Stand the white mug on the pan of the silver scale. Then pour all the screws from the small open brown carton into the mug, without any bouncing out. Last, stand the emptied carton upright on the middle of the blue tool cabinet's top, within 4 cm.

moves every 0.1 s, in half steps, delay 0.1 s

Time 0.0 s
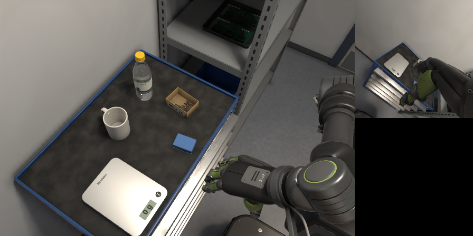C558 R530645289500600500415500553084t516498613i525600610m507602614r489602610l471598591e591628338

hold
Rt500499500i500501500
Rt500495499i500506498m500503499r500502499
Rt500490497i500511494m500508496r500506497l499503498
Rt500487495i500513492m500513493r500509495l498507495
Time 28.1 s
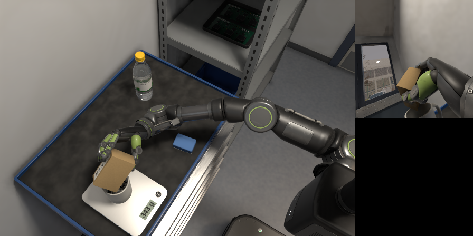C558 R465683325485508401421438507067t516506613i525593612m507586614r489585611l472584597e564677359

R513470471538500512500t500518499i499493501m500494499
R513468478541500513500t501527498i500489502m500491499
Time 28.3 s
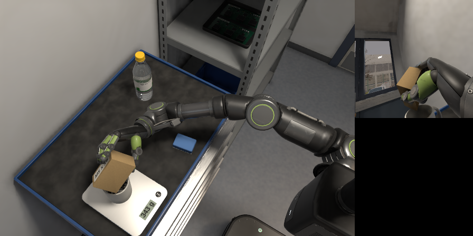C558 R466681323485518403424435500068t517506613i524594612m506586614r489586611l472584597e564673359

R513472490543498514500t502536494i500486502m500488499r500496501
R510478508542498515500t503546488i500482501m500485498r500495501
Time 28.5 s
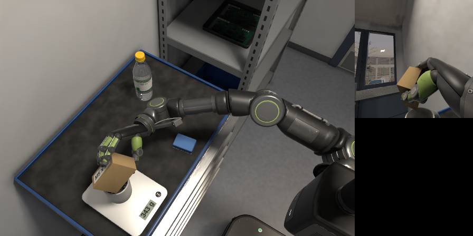C558 R467678320483533407427432489065t517507613i524591612m506586614r489586611l472584597e566666359

R510482524542498515500t503541491i499484502m500486499r500494500
R511486538540498516500t503536493i499490501m500488498r500496500
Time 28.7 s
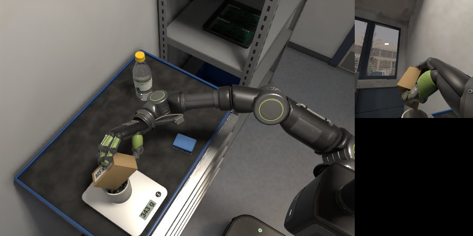C558 R468676322482544412431431479063t516508613i525588613m506586614r489586612l472584597e567663358

R512486547543498516500t503530496i499494501m500492499
R512492547543496516500t502523498i500497501m500494500r500497500
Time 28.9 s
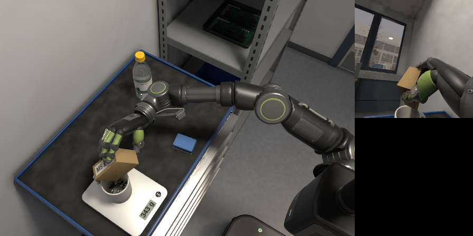C558 R469675325481552417433431472064t516508613i524590613m506586614r489585611l472584597e567662358

R511500545540496516500t501517499i500499500m500495500r500498500
R510510543540496516500t501513500i500499500m500496500
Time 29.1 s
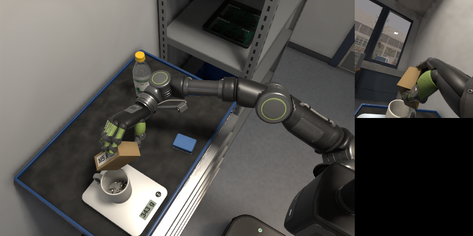C558 R470675330478562425437432462066t516508613i524593612m506586614r489586611l472584597e567661358

R511518545540498516500t501512500m500495500r500499500
R512524544541498517500t501518499i499494501m500494499r500498500
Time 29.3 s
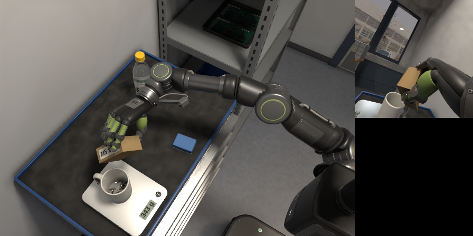C558 R470676335476570433441435452067t516506613i525593612m506586614r489586611l472584597e567662358

R511526542541498517500t502527497i499490501m500492499r500497500
R510530540540498516500t502533496i499488502m500491499
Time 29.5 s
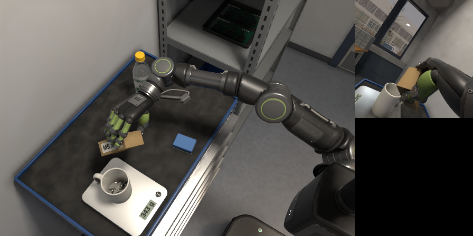C558 R471679339472577443445438443068t516506613i525593612m506586614r489585611l472584597e568660359

R510528540542498515500t502532496i499490501r500498500e506478499
R511530542542498515500t502529497i500493501r500499500
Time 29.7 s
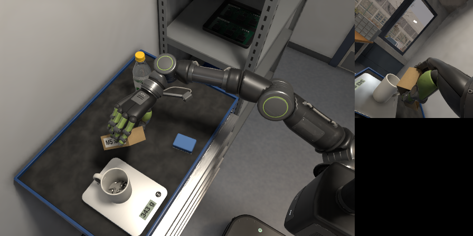C558 R472681344468582453449443435066t516506613i524591612m506585614r489585611l472584597e569659359

R511528542542496515500t502527498i500495501m501493500
R512534539540496516500t502525498i500495501
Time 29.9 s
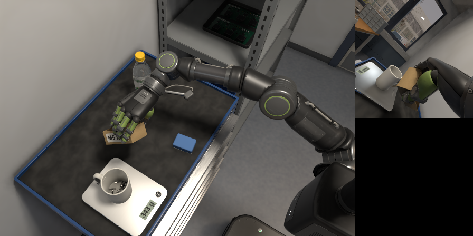C558 R473685349463587468453452426066t516506613i525591612m506585614r488585611l472584597e571655359

R511540538540496516500t502523499i499496501m501494500
R509550534541498517500t502524498i499493501m500492499
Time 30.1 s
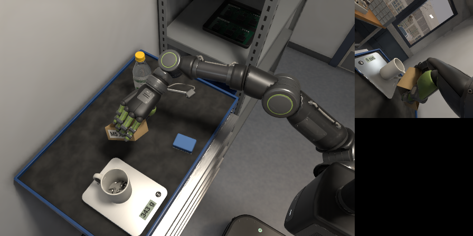C558 R474688353460588476455458421066t516507613i525592612m507586615r489586611l472584597e572654359

R509562530543498516500t502527497i499491501r500497500
R508568525543498516500t502530496i499490501m500490498
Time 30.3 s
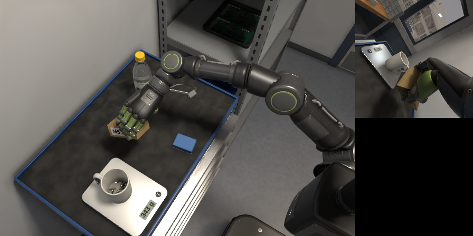C558 R474694358454588490459469414066t516507613i525591612m507586615r488586611l472584597e575651360

R510576524542498515500t502532495i499491501r500496500
R509578523540498516500t503538492i499489501m500487498r500495500
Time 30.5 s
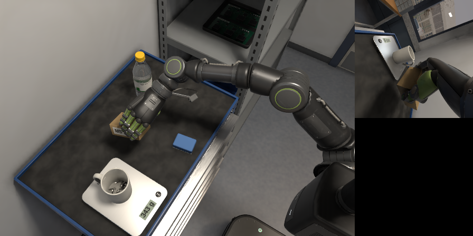C558 R475699360450587499460476411064t516507613i524589612m506586614r488586611l472584597e575650360

R508578521539498514500t504546487i499484501m500484498r500494500
R506574517534498514500t504547486i500483501
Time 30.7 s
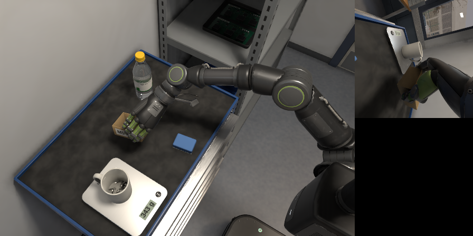C558 R475707363446584510462486409063t516508613i524589612m506586614r488586611l472584597e577649361

R506570513527498510500t504547487e499510510
R505560509518498506500t504544488i500485501
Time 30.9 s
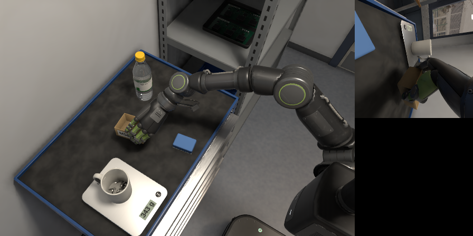C558 R476716366441578521463497407062t516509613i524589612m507586614r488586611l472584597e577650363

R504546502t503539491i499489501m500486498r500495501
R502532499504500502500t503534494i499491501m500487499
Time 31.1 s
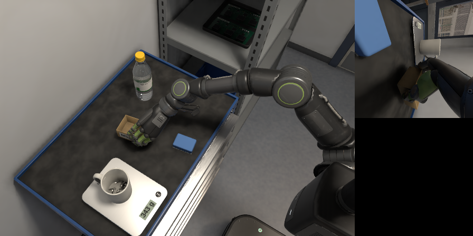C558 R476722367440576525464502407063t516509613i525589612m507586614r489586611l472584597e577651364

R501518497t502530495i500493501m500488499
R501508497t502527496i500495501m500489499r500496500
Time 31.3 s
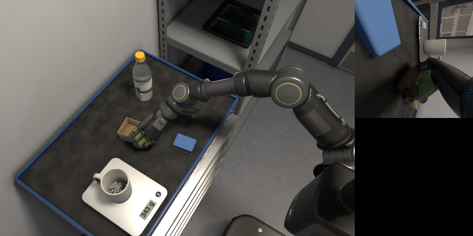C558 R476725367439575525464502407063t516509613i524589612m507587614r489586612l472584597e577652365

Rt501520499i500498501m500493500r500499500
Rt502515499i500499500m500495500
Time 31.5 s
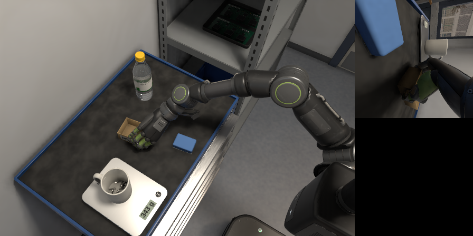C558 R476725367439575526464502407064t516508613i525591612m507587614r488586612l472584597e577653365

Rt502512500i500499500
Rt503514500m500494500
Rt502512500i499496501m500495500l500501500
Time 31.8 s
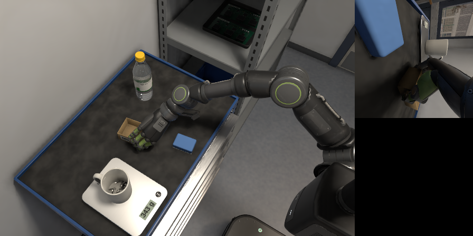C558 R476725366439575526464502407068t515506613i525593612m506586615r488586611l471585597e577653365

Rt501505500i500499500m500499500r500499500
Rt500501500i500501500m500501500r500501500
Rt500499500i500502499m500502500r500502500l500501500
Rt500499500i500503499m500503500r500503500l500502499
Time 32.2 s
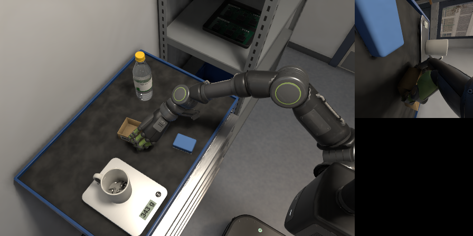C558 R476725366439575525464502407071t515504613i525594611m506588614r488588611l471585596e577653365

Rt500499500i500503499m500503500r500503500
Rt501496500i500506498m500507500r500508500l500506498
Rt502492500i500512495m500513500r500513498l499513494
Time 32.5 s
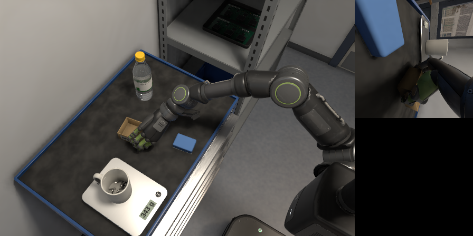C558 R476725366439575525464502407073t515503613i525595611m506589615r488589611l472585597e577653365

Rt502488497i500517491m500516497r500514496l499514493
Rt501493498i500512494m500511497r500510496
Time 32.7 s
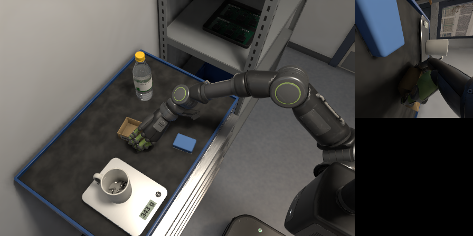C558 R476726367440576525464502407081t515499613i525598610m506595615r488596611l471590595e577653365

Rt500498499i500504498
Ri500498500l499502498
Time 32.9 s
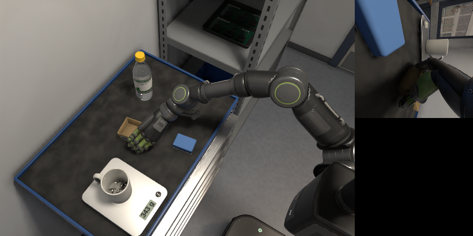C558 R476726367439575525464502407084t516493611i525607607m506605612r488605608l471597591e577653365

hold
hold
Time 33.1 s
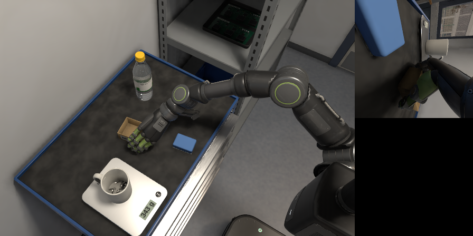C558 R476726367439575525464502407084t516493611i524604608m506606612r488606607l471597591e577653365

R501496497l500503498
hold
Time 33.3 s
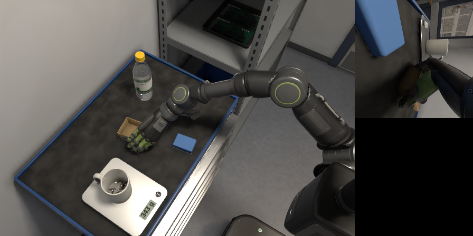C558 R476726367439575525464502407084t516494611i524602609m506606612r488606607l471596592e577653365

R501496497
R502492499l500502499
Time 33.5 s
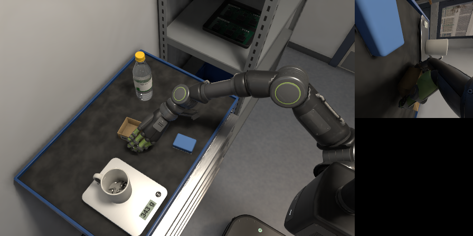C558 R476725367439575525464502407084t516494611i524602609m506606612r488606607l471597591e577653365

R502482499
R502466496l500502498
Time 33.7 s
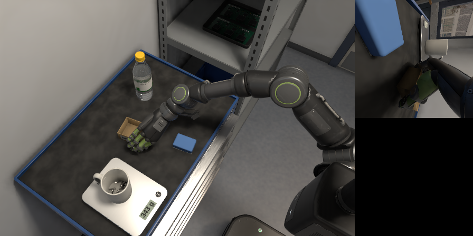C558 R476725367439575525464502407084t516494611i524602609m506606612r488606607l471598591e577652364

R502452496l499503498
R509436495
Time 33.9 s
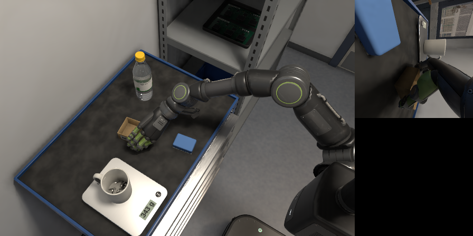C558 R476722367439575525464502407084t516494611i524602609m506606612r488606607l471599590e577651364

R519428493l500502499
R533418489l500502498
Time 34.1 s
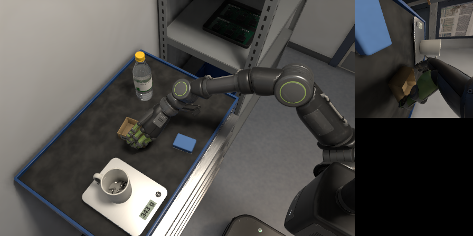C558 R477717367439575525464502407084t516494611i524602609m506606612r488606607l470599590e579648363

R544414488e547440474
R550416486
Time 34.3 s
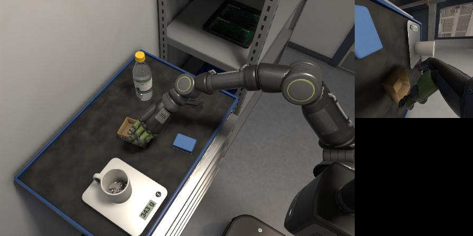C558 R479710366439575525464502407084t516494611i524602609m506606612r488606607l470600589e582643361

R549424484
R538442489i501503498l500502499
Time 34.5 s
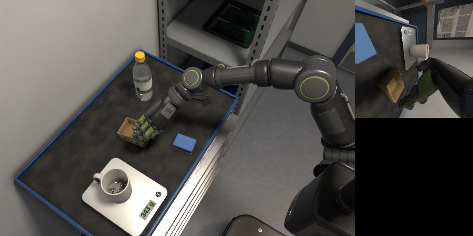C558 R484701365439575525464502407084t516494611i524602609m506606612r488606607l470599590e587637359

R525462492
R511482496
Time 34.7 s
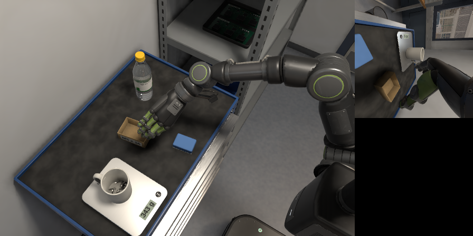C558 R489694363439575525463502407084t516494611i525602609m506606612r488606607l470600590e593633356

hold
R501500497l500501499
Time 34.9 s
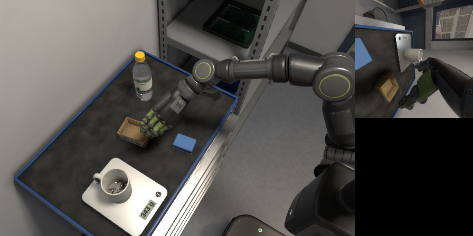C558 R490693363439575525464502407084t516494611i525602609m506606612r488606607l470601589e594632356

Rl500501499
hold
